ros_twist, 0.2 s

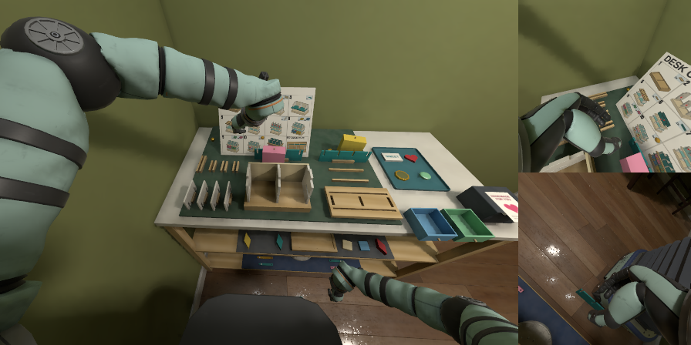R 269 -298 512, 49 0 -87, -87 0 -49, 31, tips 13 18 104, 18 61 105, 4 61 105. L 617 54 1062, 64 -26 -72, 0 -94 34, 31, tips 13 -18 104, 18 -61 106, 3 -61 106. Base. Camera 132 2 1386, 66 3 -75, 4 -100 0

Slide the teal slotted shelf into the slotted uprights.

right_twist: {linear: {x: 0.000, y: 0.000, z: 0.000}, angular: {x: 0.00, y: 0.00, z: 0.00}}
right_gripper: {position: 0.031}
right_thumb: {thumb_x: 0.000, thumb_y: 0.000, thumb_z: 0.000}
right_index: {index_x: 0.000, index_y: 0.000, index_z: 0.000}
right_middle: {middle_x: 0.000, middle_y: 0.000, middle_z: 0.000}
left_twist: {linear: {x: -0.001, y: 0.002, z: 0.001}, angular: {x: 0.00, y: 0.00, z: 0.00}}
left_gripper: {position: 0.031}
left_thumb: {thumb_x: 0.000, thumb_y: 0.000, thumb_z: 0.000}
left_index: {index_x: 0.000, index_y: 0.000, index_z: 0.000}
left_middle: {middle_x: 0.000, middle_y: 0.000, middle_z: 0.000}
cmd_vel: {linear: {x: 0.000, y: 0.040}, angular: {z: 0.00}}
